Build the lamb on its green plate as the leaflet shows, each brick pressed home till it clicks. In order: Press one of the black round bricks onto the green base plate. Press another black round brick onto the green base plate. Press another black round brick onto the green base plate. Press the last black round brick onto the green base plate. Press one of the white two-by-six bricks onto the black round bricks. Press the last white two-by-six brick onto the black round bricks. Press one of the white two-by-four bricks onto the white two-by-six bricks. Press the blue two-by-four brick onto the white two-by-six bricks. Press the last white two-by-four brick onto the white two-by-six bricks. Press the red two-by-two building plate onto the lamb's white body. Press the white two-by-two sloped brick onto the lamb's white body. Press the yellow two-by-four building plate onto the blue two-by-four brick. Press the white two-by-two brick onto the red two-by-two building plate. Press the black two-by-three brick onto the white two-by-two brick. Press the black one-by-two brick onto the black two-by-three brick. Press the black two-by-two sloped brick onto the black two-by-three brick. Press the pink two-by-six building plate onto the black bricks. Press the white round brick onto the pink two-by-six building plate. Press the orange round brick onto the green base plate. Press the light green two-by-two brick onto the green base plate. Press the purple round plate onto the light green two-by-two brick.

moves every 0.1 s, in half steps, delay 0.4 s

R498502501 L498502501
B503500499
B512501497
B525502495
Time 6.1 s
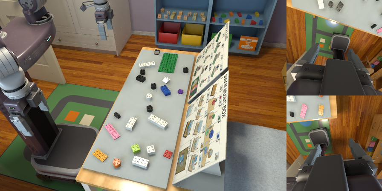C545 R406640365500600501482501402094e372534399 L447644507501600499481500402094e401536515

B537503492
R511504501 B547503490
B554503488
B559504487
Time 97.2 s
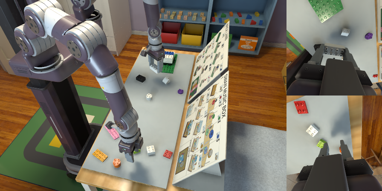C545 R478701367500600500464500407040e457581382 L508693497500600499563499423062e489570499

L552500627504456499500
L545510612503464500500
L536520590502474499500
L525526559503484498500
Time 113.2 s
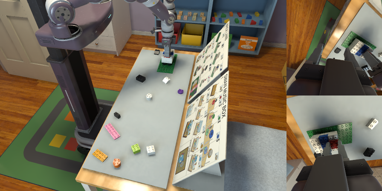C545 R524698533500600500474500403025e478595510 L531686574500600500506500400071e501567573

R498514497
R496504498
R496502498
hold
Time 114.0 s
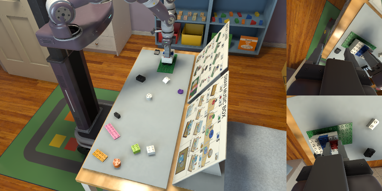C545 R524699533500600500474500403025e478595510 L532686575500600500506500400071e501567573

R496502498500500500540
R498500501500500500518
hold
hold
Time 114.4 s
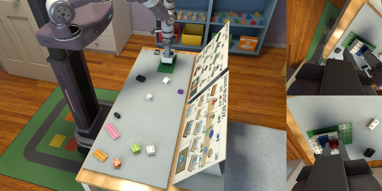C545 R524699533500600500474500403060e478595510 L531686575500600499506499400045e501567573

R498498497
R496484491502498499500
R490470480502496499500
R470466445500490500500
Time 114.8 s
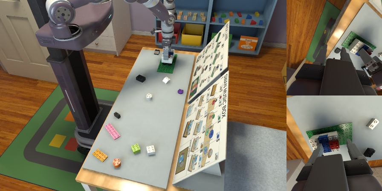C545 R524699533500600500474500403078e478595511 L531686575500600499506499400045e501567573

R450472408498484501500
R437484385498480501500
R432494375498476501500 L498500494
R433502373498474501500 L497500487
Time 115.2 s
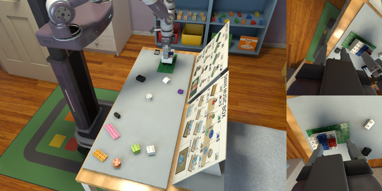C545 R523694530501600501476501403078e478591509 L531686575500600499506499400045e501567573

R432506371498472501500 L495498474502496499500
R431510374498472501500 L492498450502492499500
R430512372498472501500 L490500427500488500500
R432514371498470501500 L488502416500486500500
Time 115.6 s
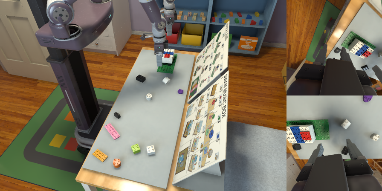C545 R509691502501600501494501400078e475574494 L531686573500600499506499400045e501567572

R433514373498468501500 L489504413500484500500
R433516373498468501500 L488506411499482498500
R431518374498470501500 L488510411499480498500
R431518374498470501500 L488512411500480500500
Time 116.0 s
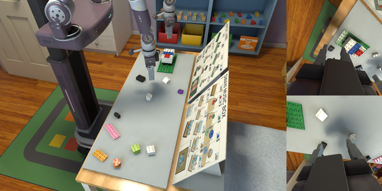C545 R496693479501600501513501401078e474571480 L530686562500600500513500401045e500566566

R431518374497468500500 L490512412500480500500
R430520372497468500500 L490514412497478500500
R431520374498470501500 L489514413497478500500
R431522374498470501500 L489518413499480498500
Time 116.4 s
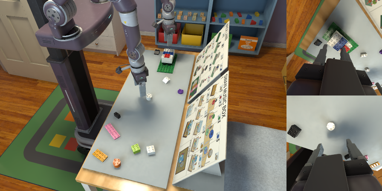C545 R483696453500600501535501406078e469571459 L527687543500600501526501404045e499567553

R431522374496470501500 L492520413499480498500
R431522374496472501500 L490522414497480500500
R430522375497474502500 L490526417497480500500
R431522374497476502500 L491532419499482498500
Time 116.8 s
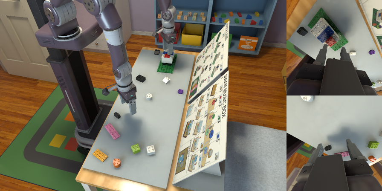C545 R470699426500600502556501417078e459575438 L525690525500600501541501409045e497571540

R434522377497478502500 L492538423499484498500
R441520394498482501500 L494542439497488500500
R452518414497486500500 L496544458497490500500
R467514440496490501500 L497536477
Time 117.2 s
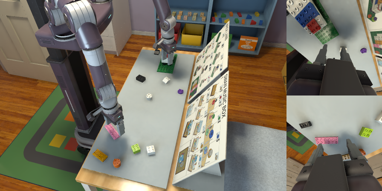C545 R456704400500600501571501430078e445581420 L523694506500600501554501416045e494577529

R479508463 L498526491
R489504483
hold
L500502503500498500500
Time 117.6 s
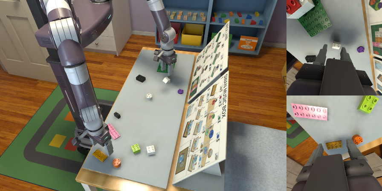C545 R444708378501600501580500440078e432590409 L521704494500600501561501421045e492590520

R498502501500500500500
hold
hold
hold
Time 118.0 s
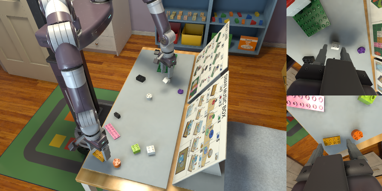C545 R443708376500600500580500440078e431591408 L521705494500600500561500421045e492591520

hold
R500500503 L500500503
R501500504 L501500504
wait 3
L500508497500502500500
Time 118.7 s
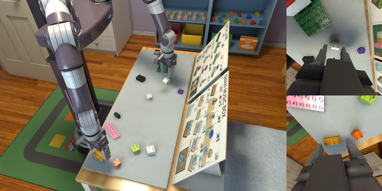C545 R443709376500600500580500440078e431592408 L522705494500600500561500421045e492591520

L502516493500504500500
R498500501 L502524496
L502530499
L500532500497500500500
L498528501
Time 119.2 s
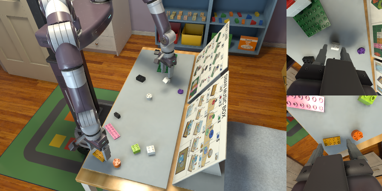C545 R443709376500600500580500440078e431592408 L522706494500600501561500421045e492592520

L498520501
L498514501
hold
hold
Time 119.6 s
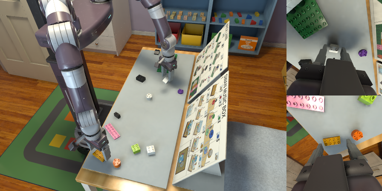C545 R443708376500600500580500440078e431591408 L522711493500600500560500420045e492598519

hold
L500502503500500500460
L500502503500500500460
L498502501500500500460
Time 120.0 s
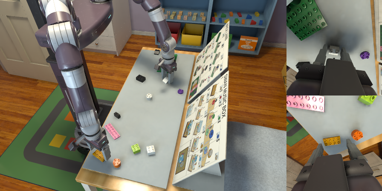C545 R443708376500600500580500440078e431591408 L522714492500600500560500420045e492601519

L498502501500500500490
L498500501500500500490
L500500503499500498490
L499492506499502498500
L500476510500506500500
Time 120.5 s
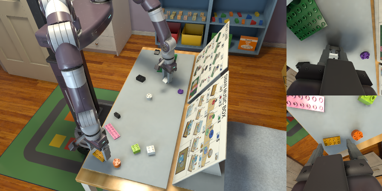C545 R443708376500600500580500440078e431591408 L522714492500600500560500420030e492601519

L503456528500526500500
L507444555501558502500
L507440575501584502500
L508444580501594502500
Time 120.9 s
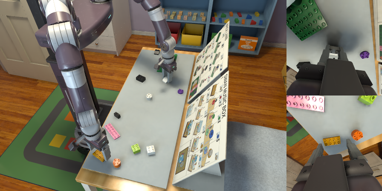C545 R443708376500600500580500440078e431591408 L522713493501600499559499419030e492600519

L508450577501598502500
L509456574501600502500
L507460572501600502500
L509462574503600500500
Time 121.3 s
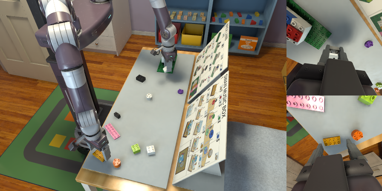C545 R443708376500600500580500440078e431591408 L524701504501600499517499402030e494587525

L508464577503600500500
L508468580501600502500
L509474581501598502500
L511482587500598500500
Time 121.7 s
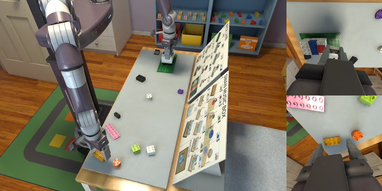C545 R443708376500600500580500440078e431592408 L527690521501600499440500420030e497573538

L510504583500592500500
L508532570502580499500
L505544546502558499500
L503540523502534499500
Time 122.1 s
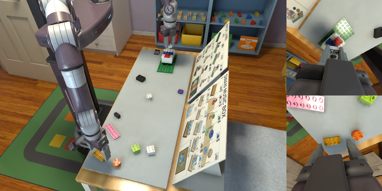C545 R443708376500600500580500440078e431592408 L529684538500600499402500480030e498566549

L500528510502516499500
L498514504
hold
hold
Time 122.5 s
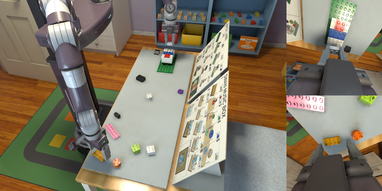C545 R443708376500600500580500440078e431592408 L531690548500600500402500521030e501570555

L500502503
hold
hold
L498512501
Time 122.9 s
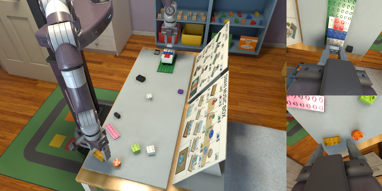C545 R443708376500600500580500440078e431592408 L530693549501600500403500526030e502573555

L497522500498502501500
L497522500
L500516503
hold
hold
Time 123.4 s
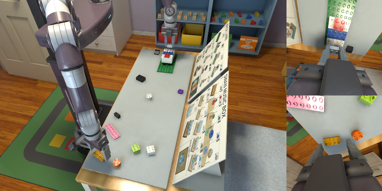C545 R443708376500600500580500440078e431592408 L530694549500600500403500526030e502574555

hold
L498502501
hold
hold
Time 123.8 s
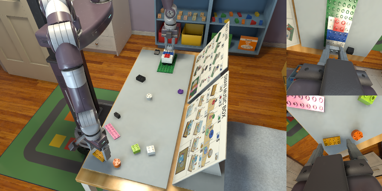C545 R443708376500600500580500440078e431592408 L530697549500600500404500526030e503577555

L497504500
L496506498
L497506500
L501506504
hold
L499504506
L496504505
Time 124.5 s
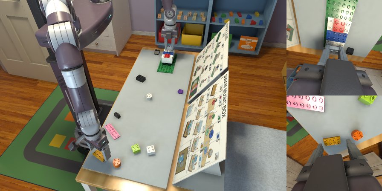C545 R443708376500600500580500440078e431592408 L530697548500600500404500526030e503577554

L495506504
L497504500
L497506500
L498514501
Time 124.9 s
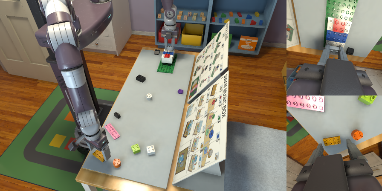C545 R443708376500600500580500440078e431592408 L530698548500600500404500526030e503577555

L498522501
L498522501500500500500
L498526501
L498528501
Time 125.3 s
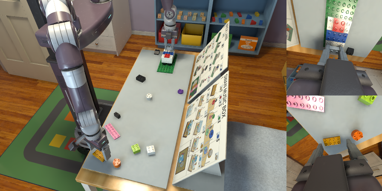C545 R443708376500600500580500440078e431592408 L530698548500600500403500526030e503577555

L498524501
L498512501
L498504501
L498502501
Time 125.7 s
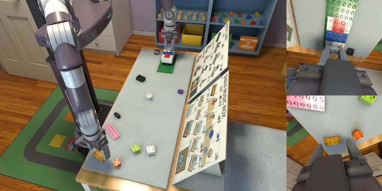C545 R443708376500600500580500440078e431592408 L530699548501600500403501526031e504579554

hold
hold
R493508508
R490516513500502500500
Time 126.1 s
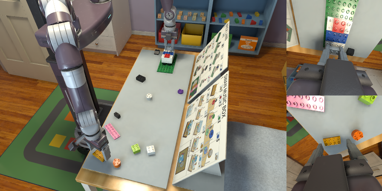C545 R443709376500600500580500440078e431592408 L530699548500600500403500526030e503579554

R491526512
R496532505
R498526501
R498516501
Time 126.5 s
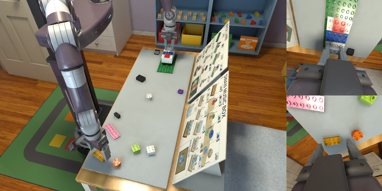C545 R443709376500600500580500440078e431592408 L530699548500600500403500526030e503579554

R498508501
hold
hold
hold
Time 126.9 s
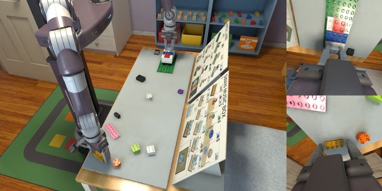C545 R442714377500600501580501439078e431597407 L530699548500600500403500526030e503578554

R500500503499500498460 L500502503500500500510
R500500503499500498460 L500502503500500500509
R498502501500502500460
R498502501500502500490
R500500500500500500490
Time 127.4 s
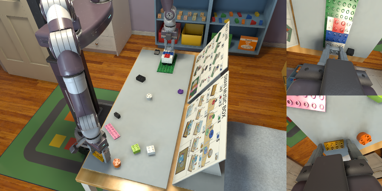C545 R442715377500600500580500439078e431597407 L530699548500600500403500526030e503579554

R500500503500500500490
R502494506 L498492501
R503480510 L498476501
R517470535500498500500 L486458511500494500500
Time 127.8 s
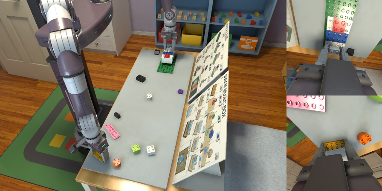C545 R442715377500600500579500439063e431597407 L530699548500600500403500526039e503579554

R536470573500496500500 L462446529500480500500
R552472604500494500500 L436460549498466501500
R561474619500492500500 L416494562498456501500
R564476623502492499500 L405526567500452500500
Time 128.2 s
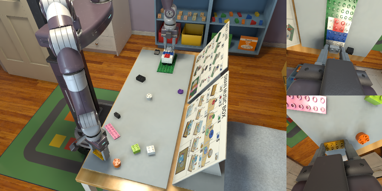C545 R443713379500600500579500439063e431595408 L530695548500600500403500526039e503576554

R562478621502492499500 L407540566501452502500
R562480621502492499500 L415544557501456502500
R564480623502492499500 L426542549500464500500
R561480622503490500500 L445534537500478500500
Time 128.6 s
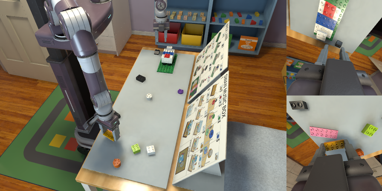C545 R455706403500600499582500443063e445583420 L514691561501600500400501496039e497567563

R562480624503490500500 L464526525500488500500
R562482624502490499500 L481516512
R564484623500490500500 L492508503
R564484623501490502500
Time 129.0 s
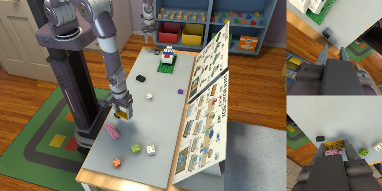C545 R467702425500600499585499447063e455578432 L500698571501600500404500471039e497572570

R564482623500490500500 L498502501
R562484624502490499500e531482603 Le497494502
R562486624502490499500
R562486624502490499500
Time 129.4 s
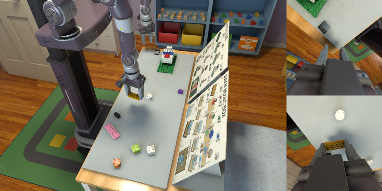C545 R482697454500600499589500454063e469572458 L496701573500600500405500468039e498575574

R564488623502492499500
R562488621503492500500
R562488621503490500500
R564490623502490499500
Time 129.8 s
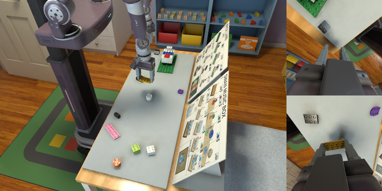C545 R493693476500600498592499460063e473570474 L496701573500600500405500468039e497575574

R564494623502492499500
R564498620502494499500
R564500620503494498500
R558508609503494498500
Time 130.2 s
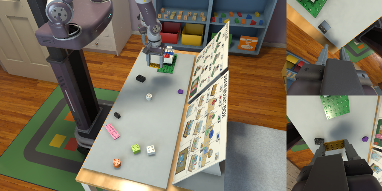C545 R507690502499600498594500466063e475572492 L496701573500600500405500469039e497575574

R550516595502494499500
R535522569
R520524540
R509520518
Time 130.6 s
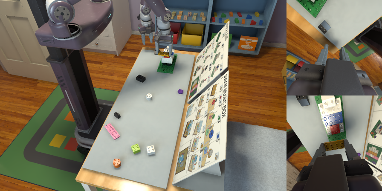C545 R520690527499600499596500471063e476581507 L497701573500600500405500469039e497575574

hold
hold
hold
R499502498
